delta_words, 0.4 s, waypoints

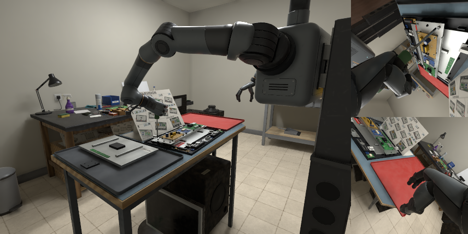R 504 185 1373, 0 100 0, -98 0 22, 63, tips 16 7 123, 27 86 125, 6 86 125, -16 86 121. L -65 189 1015, 40 22 89, -80 -38 46, 0, tips 23 -35 94, 25 -41 67, 6 -40 67, -13 -38 60. Base. Camera 370, 0 22 98, 100 1 0

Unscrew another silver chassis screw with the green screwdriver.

R down 1 tipaway 0 close 1t500501500i500499500m500501500r500500500 L right 14 down 2 near 10 cw 15t500499499i500500499m500498494r500498498 B500500500
